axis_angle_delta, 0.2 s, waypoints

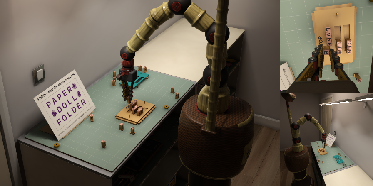R 513 54 1021, 0 -1 -100, -100 7 0, 15. Base. Camera -510 1759 2228, 42 -75 -51, -87 -49 0

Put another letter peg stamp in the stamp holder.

position: -1.1 1.4 -1.1; rotation: 0.19 0.16 0.97 3.0; gripper: 1.0
base: 0.0 0.0 0.0
